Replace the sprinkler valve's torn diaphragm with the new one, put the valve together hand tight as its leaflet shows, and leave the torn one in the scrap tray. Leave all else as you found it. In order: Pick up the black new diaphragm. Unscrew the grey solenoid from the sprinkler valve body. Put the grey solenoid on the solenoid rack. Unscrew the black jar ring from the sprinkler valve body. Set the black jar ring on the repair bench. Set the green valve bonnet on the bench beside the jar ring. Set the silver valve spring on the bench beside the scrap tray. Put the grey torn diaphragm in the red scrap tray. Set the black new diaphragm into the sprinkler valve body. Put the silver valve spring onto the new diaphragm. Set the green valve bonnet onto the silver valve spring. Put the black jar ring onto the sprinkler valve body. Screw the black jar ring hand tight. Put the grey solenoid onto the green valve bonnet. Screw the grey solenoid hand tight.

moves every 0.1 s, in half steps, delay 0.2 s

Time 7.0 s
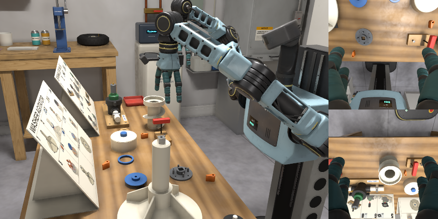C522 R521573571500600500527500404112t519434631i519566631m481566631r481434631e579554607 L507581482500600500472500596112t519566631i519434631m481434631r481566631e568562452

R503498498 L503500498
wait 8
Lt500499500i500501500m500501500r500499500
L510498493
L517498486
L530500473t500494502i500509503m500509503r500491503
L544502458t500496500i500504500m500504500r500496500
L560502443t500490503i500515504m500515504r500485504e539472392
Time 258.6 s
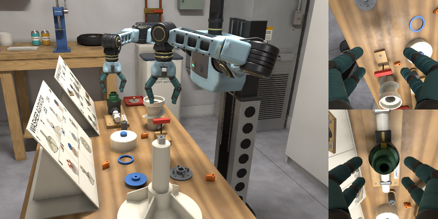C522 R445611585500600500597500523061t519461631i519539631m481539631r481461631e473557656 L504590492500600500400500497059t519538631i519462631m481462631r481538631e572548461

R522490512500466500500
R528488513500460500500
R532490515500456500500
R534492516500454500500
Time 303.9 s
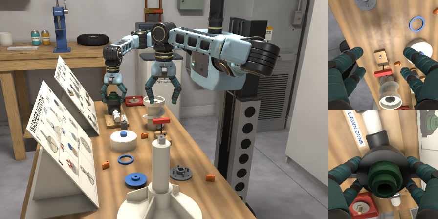C522 R445624585499600500401500512063t519462631i519541631m481540631r481463631e472565657 L504590492500600500400500497059t519538631i519462631m481462631r481538631e572547461

R499498503500590500500
R499498503500590500500
R499498503497590499500
R499498503497592499500
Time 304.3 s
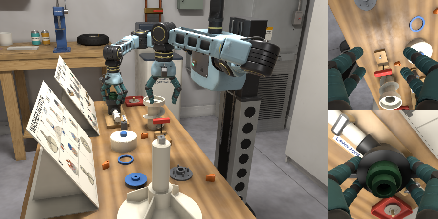C522 R445624585499600500421499561063t519462631i519541631m481540631r481462631e472565657 L504590492500600500400500497059t519538631i519462631m481462631r481538631e572547461

R499498503497592499500
R501498504499592498500
R501498504499590498500e500494500
R501498504497590499500
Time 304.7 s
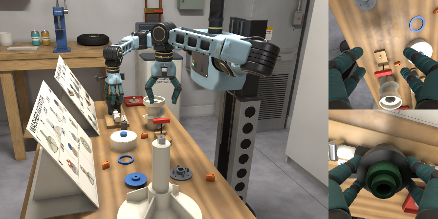C522 R445624585499600500463500593063t519462631i519541631m481540631r481462631e472565657 L504590492500600500400500497059t519538631i519462631m481462631r481538631e572547461

R499498506497590499500
R499498506498592501500
R500498507497592499500
R502498506497592499500
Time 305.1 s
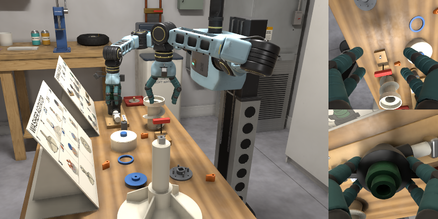C522 R445624585500600500509500600063t519462631i519541631m481540631r481462631e472565657 L504590492500600500400500497059t519538631i519462631m481462631r481538631e572547461

R502498506497590499500
R502498506498590501500
R503498508498590501500
R503498508498592501500t499531492i501451483m501451482r501548481
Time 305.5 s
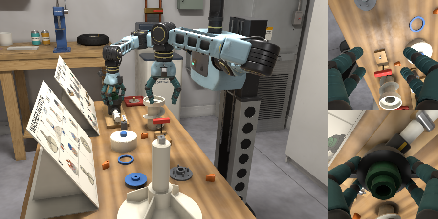C522 R445625585500600500564500577063t519462631i519541631m481540631r481462631e472565657 L503590492500600500400500497059t519538631i519462631m481462631r481538631e572547461

R504498507497592499500i501451483m501452482r501548481
R504498507498590501500i501452483m501452482r501548481
R504498507498590501500i501452483m501452482r501548481e499496498
R504498507498590501500i501452483m501452482r501548481
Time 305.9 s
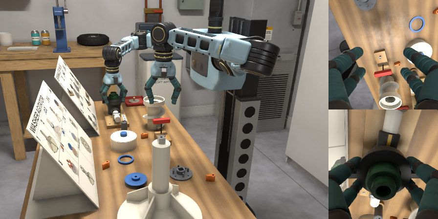C522 R445625585500600499594500533063t519462631i519541631m481540631r481462631e472566657 L503590492500600500400500497059t519538631i519462631m481462631r481538631e572547461

R504498507498592501500i501452483m501452482r501548481
R506498506500590500500i501452483m501451482r501548481
R506498506500590500500i502452483m501451482r501548481
R506498506500590500500i502452483m502451482r501548481
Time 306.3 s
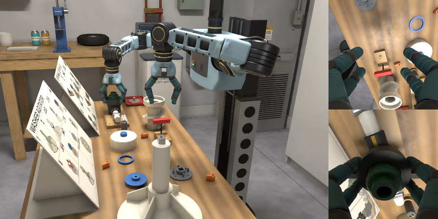C522 R445625585500600499598500480063t519462631i519541631m481540631r481462631e472565657 L503590492500600500400500497059t519538631i519462631m481462631r481538631e572547461

R508498504498590501500i502452483m502451482r502548481
R508498504498590501500i502452483m502451482r502548481
R508498504500590500500i502452483m502451482r502548481
R507498503500592500500i502452483m502451482r502548481
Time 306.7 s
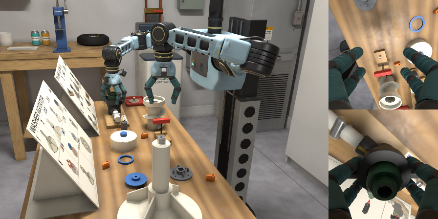C522 R445625585499600499574500433063t519462631i519541631m481540631r481462631e472566657 L503590492500600500400500497059t519538631i519462631m481462631r481538631e572547461

R507498503500592500500i502452483m502451482r502548481
R507498503500588500500i502452483m502451482r502548481e500496500
R507498503500576500500i502452483m502451482r502548481
R507498503500558500500i502451483m502451482r502548481
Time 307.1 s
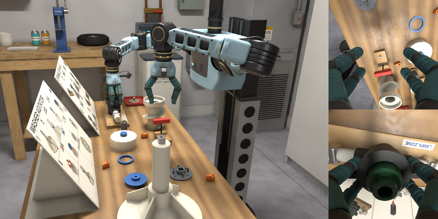C522 R445625585499600499529500404063t519462631i519541631m481540631r481462631e472566657 L503590492500600500400500497059t519538631i519462631m481462631r481538631e572547461

R506498501500536500500i502451483m502451482r502548481
Ri502451483m502451482r502548481
Ri502451483m502451482r502548481
Ri502451483m502451482r502548481
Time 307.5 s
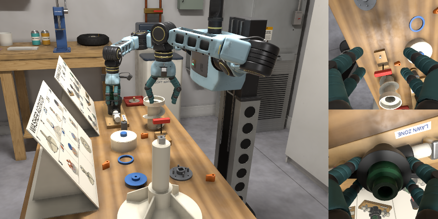C522 R445625585499600500497500400063t519462631i519541631m481540631r481462631e472566657 L503590492500600500400500497059t519538631i519462631m481462631r481538631e572547461

Ri502451483m502451482r502548481
Ri502451483m502451482r502548481
Ri502451483m502451482r502548481
Ri502451483m502451482r502548481
R506498501i502451483m502451482r502548481
Ri502451483m502451482r502548481
Rt499516497i501474495m501473495r501526494
Rt500499500i500499500m500499500r500499500
Rt500498500i500502500m500502500r500498500
Rt500496500i500504500m500504500r500496500
Rt500490500i500510500m500510500r500490500
Rt500477500i500522500m500523499r500475499
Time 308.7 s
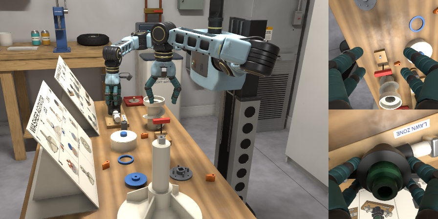C522 R445625585499600500496500400068t519459631i519543631m481542631r481460631e472566657 L503590492500600500400500497059t519538631i519462631m481462631r481538631e572547461

Rt500478500i500521500m500523499r500474499
Rm500515499r500483499
hold
Ri500501500
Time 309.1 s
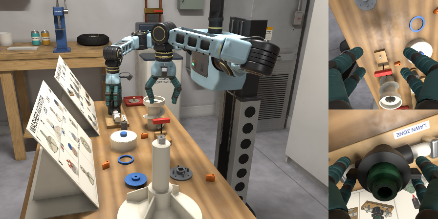C522 R445625585499600500496500400105t519439631i519561632m481561631r481440632e472566657 L504590492500600500400500497059t519538631i519462631m481462631r481538631e572547461

R501498502498490501500r500501500
R501500502500472500500
R501500502500444500500
R501500502500418500500
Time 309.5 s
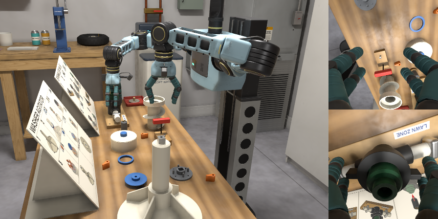C522 R445625585499600499499499400112t519434631i519566631m481566631r481434631e472566657 L504590492500600500400500497059t519538631i519462631m481462631r481538631e572547461

R501498502500398500500
R501498502500390500500
R502498503501386502500
R502498503501386502500
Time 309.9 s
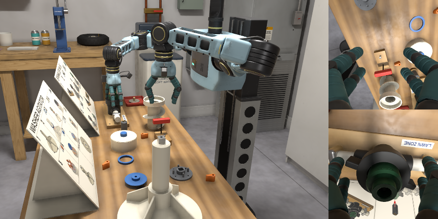C522 R445625585500600499553500415112t519434631i519566631m481566631r481434631e472566657 L504590492500600500400500497059t519538631i519462631m481462631r481538631e572547461

R502498503501384502500
R501498502500386500500
R501500502500386500500
R503500501498386501500e499494498
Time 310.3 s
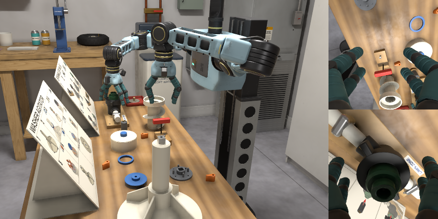C522 R446625585500600499594500467112t519434631i519566631m481566631r481434631e472566657 L504590492500600500400500497059t519538631i519462631m481462631r481538631e572547461

R502498499499384503500
R502498499499384503500
R500498500501386502500
R501498502501386502500
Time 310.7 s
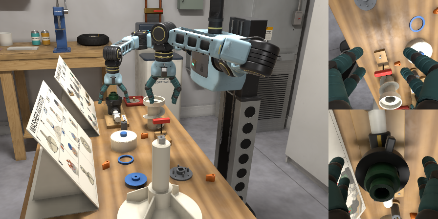C522 R446625585500600499597501525112t519434631i519566631m481566631r481434631e472565657 L504590492500600500400500497059t519538631i519462631m481462631r481538631e572547461

R501500502501386502500
R502500503501386502500
R502500503500386500500
R502498503500386500500
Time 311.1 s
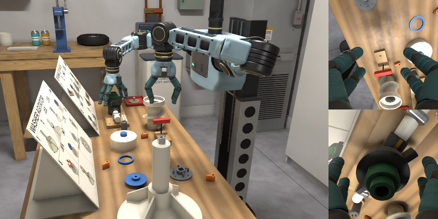C522 R445625585500600499553501585112t519434631i519566631m481566631r481434631e472565657 L504590492500600500400500497059t519538631i519462631m481462631r481538631e572547461

R502500503500384500500
R501500502501384502500
R501500502499386503500e499494498
R503500501498386501500
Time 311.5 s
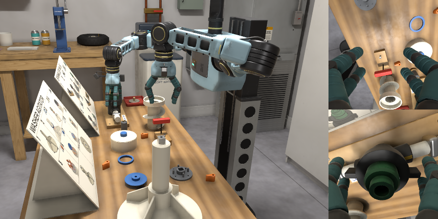C522 R445625585500600500487500599112t519434631i519566631m481566631r481434631e472566657 L504590492500600500400500497059t519538631i519462631m481462631r481538631e572547461

R501498502500396500500
R501498502500414500500
R501498502500440500500
R501498502500468500500
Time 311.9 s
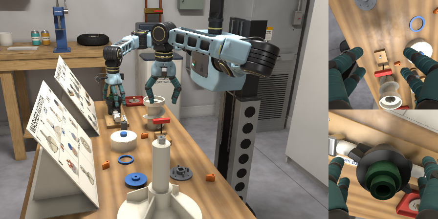C522 R445625585500600499432500573112t519434631i519566631m481566631r481434631e472565657 L504590492500600500400500497059t519538631i519462631m481462631r481538631e572548461

hold
hold
hold
Rt500506501i500495500m500494501r500506501
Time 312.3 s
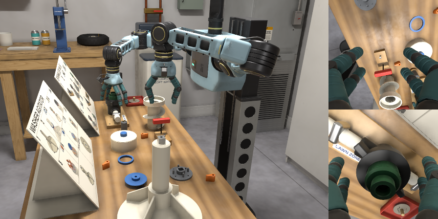C522 R445625585500600500422500563112t519434631i519566631m481566631r481434631e472565657 L504590492500600500400500497059t519538631i519462631m481462631r481538631e572548461

hold
Rt500505500m500494500r500505500
Rt500504500i500496500m500496500r500504500
Rt500504500i500496500m500496500r500504500
Rt500504500i500496500m500496500r500504500
Rt500504500i500496500m500496500r500504500
Rt500504500i500496500m500496500r500504500
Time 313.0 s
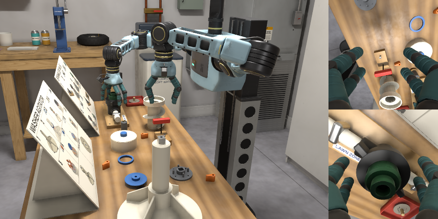C522 R445625585500600500423500563097t519444631i519557632m481557631r481444632e472565657 L504590492500600500400500497059t519538631i519462631m481462631r481538631e572548461

Rt500504500i500496500m500496500r500504500
Rt500504500i500496500m500496500r500504500
Rt500504500i500496500m500496500r500504500
Rt500504500i500496500m500496500r500504500
Rt500504500i500496500m500496500r500504500
Rt500504500i500496500m500496500r500504500
Rt500504500i500496500m500496500r500504500
Rt500504500i500496500m500496500r500504500
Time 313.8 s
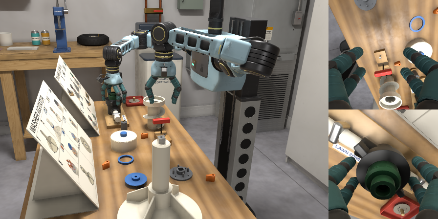C522 R445625585500600500423500563081t519453631i519550631m481549631r481452631e472565657 L504590492500600500400500497059t519538631i519462631m481462631r481538631e572548461

Rt500504500i500496500m500496500r500504500
Rt500504500i500496500m500496500r500504500
Rt500504500i500496500m500496500r500504500
Rt500499500i500496500m500496500r500504500
Ri500496500m500496500r500504500
Rt500501500i500499500m500499500r500501500
Rt500514499i500480498m500480498r500520498
Rt500527495i500462491m500462490r500539490
Rt500535490i500450482m500450481r500551481
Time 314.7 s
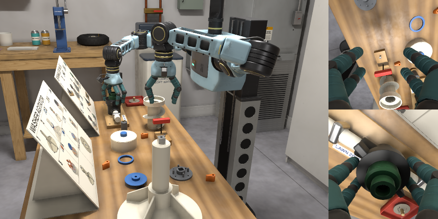C522 R445625585500600500423500563067t519459631i519542631m481541631r481459631e472565657 L504590492500600500400500497059t519538631i519462631m481462631r481538631e572548461

Rt499533491m500451482
Ri500450482r500548482
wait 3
R501500502498512501500
R501500502498526501500
R501500502500548500500
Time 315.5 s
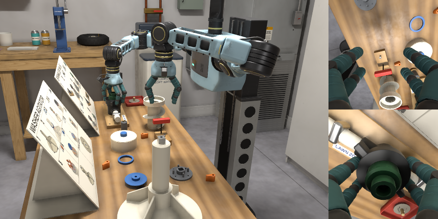C522 R445625585500600500423500564063t519461631i519541631m481539631r481461631e472565657 L504590492500600500400500497059t519538631i519462631m481462631r481538631e572548461

R499500503500564500500
R499500503499574498500
R499500503498576501500
R499500503498578501500
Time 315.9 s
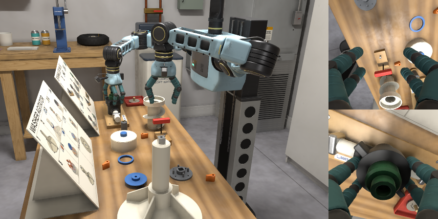C522 R445625585500600500443500582063t519461631i519541631m481539631r481461631e472565657 L504590492500600500400500497059t519538631i519462631m481462631r481538631e572548461

R499500503498578501500
R499500503499578498500
R499500503499578498500
R501500504499578498500e500496500
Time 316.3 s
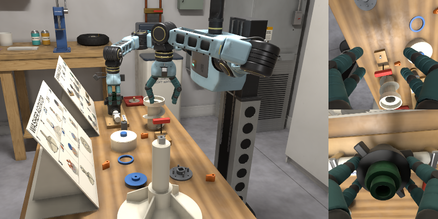C522 R445625585500600500491500600063t519461631i519541631m481539631r481461631e472566657 L504590492500600500400500497059t519538631i519462631m481462631r481538631e572548461

R501500504498578501500
R501500504498578501500
R501500504498578501500
R501500504497580499500
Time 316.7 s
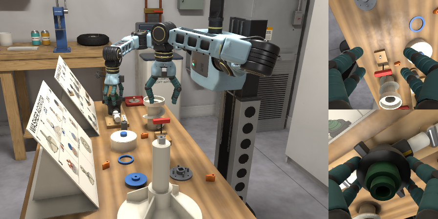C522 R445625585500600500536500593063t519461631i519541631m481539631r481461631e472565657 L504590492500600500400500497059t519538631i519462631m481462631r481538631e572547461

R501498504497580499500
R502498506498578501500
R502500506500578500500
R503500505500578500500
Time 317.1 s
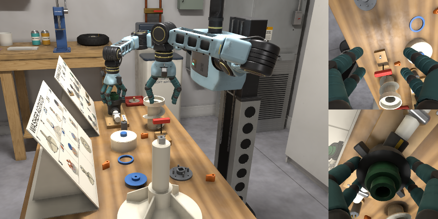C522 R445625585500600499574501567063t519461631i519541631m481539631r481461631e472565657 L504590492500600500400500497059t519538631i519462631m481462631r481538631e572547461

R503500505498578501500
R503500505498578501500
R505500504498576501500
R505500504498566501500
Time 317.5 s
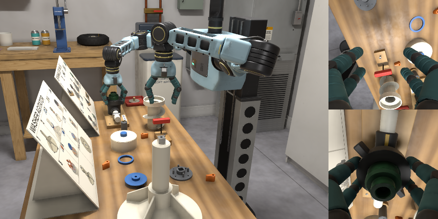C522 R445625585500600499596501528063t519461631i519541631m481539631r481461631e472566657 L503590492500600500400500497059t519538631i519462631m481462631r481538631e572547461

R505500504498552501500e499496498
R505500504500530500500
R505498504500514500500
hold
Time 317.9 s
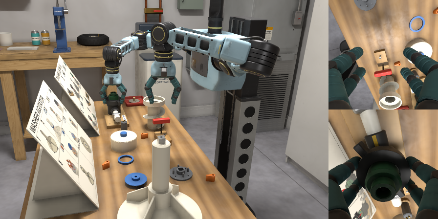C522 R445625585500600499600500495063t519461631i519541631m481539631r481461631e472565657 L503590492500600500400500497059t519538631i519462631m481462631r481538631e572547461

hold
hold
R505498504498504501500
R505498504498508501500
R503498505500510500500
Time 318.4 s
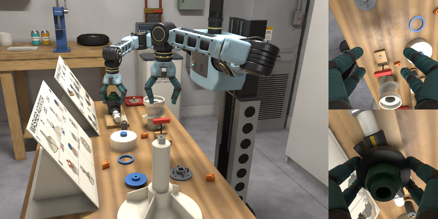C522 R445625585500600499600500493063t519461631i519541631m481539631r481461631e472565657 L503590492500600500400500497059t519538631i519462631m481462631r481538631e572547461

R503498505500512500500
R503498505500512500500
R503500505500512500500
R503500505500510500500
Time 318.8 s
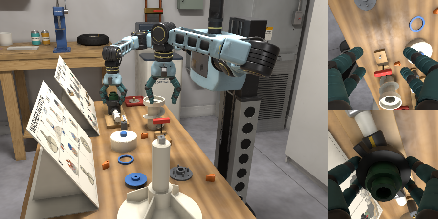C522 R445625585500600499599500487063t519461631i519541631m481539631r481461631e472565657 L504590492500600500400500497059t519538631i519462631m481462631r481538631e572547461

R503498505500510500500
R503498505498512501500
R503498505498512501500
R503498505500512500500
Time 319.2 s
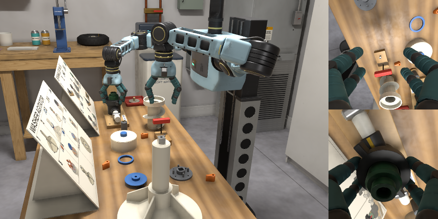C522 R445625585500600499598500480063t519461631i519541631m481539631r481461631e472565657 L504590492500600500400500497059t519538631i519462631m481462631r481538631e572547461

R503498505500512500500
R503498505500512500500
R504498507500512500500t499532492i501451482m501452482r501548482
R504498507500510500500i501451482m501452482r501548482
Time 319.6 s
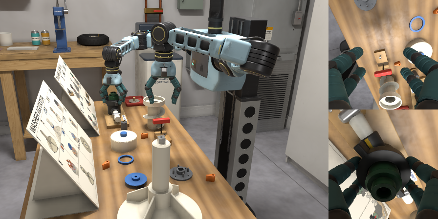C522 R445625585500600499596500473063t519461631i519541631m481539631r481461631e472566657 L503590492500600500400500497059t519538631i519462631m481462631r481538631e572547461

R506498506500510500500i501451482m501452482r501548482
R506498506500512500500i501451482m501452482r501548482
R503498505500512500500i501451482m501452482r501548482
R505498504500512500500i501451482m501452482r501548482
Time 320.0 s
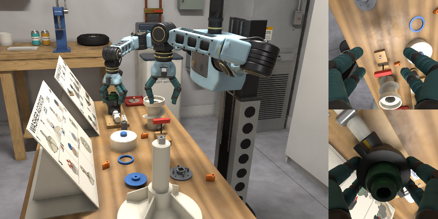C522 R445625585500600499594500467063t519461631i519541631m481539631r481461631e472566657 L503590492500600500400500497059t519538631i519462631m481462631r481538631e572547461

R505498504500512500500i501451482m501452482r501548482
R505498504500512500500i501451482m501452482r501548482
R506498506500512500500i501451482m501452482r501548482
R506498506500510500500i501451482m501452482r501548482
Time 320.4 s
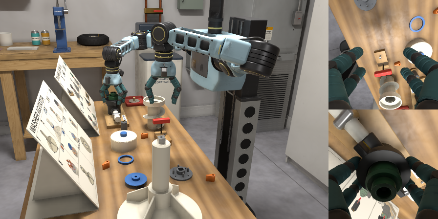C522 R445625585500600499592500460063t520461631i519541631m481539631r481461631e472566657 L503590492500600500400500497059t519538631i519462631m481462631r481538631e572547461

R506498506500510500500i501451482m501452482r501548482
R506498506500510500500i502451482m502452482r502548482
R505498504500512500500i502451482m502452482r502548482
R505498504500512500500i502451482m502452482r502548482
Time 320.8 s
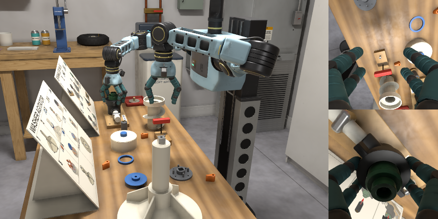C522 R445625585500600499589500454063t520461631i519541631m481539631r481461631e472566657 L503590492500600500400500497059t519538631i519462631m481462631r481538631e572547461

R505498504500512500500i502451482m502452482r502548482
R505498504500512500500i502451482m502452482r502548482
R506498506500512500500i502451482m502452482r502548482
R505498504500512500500i502451482m502452482r502548482
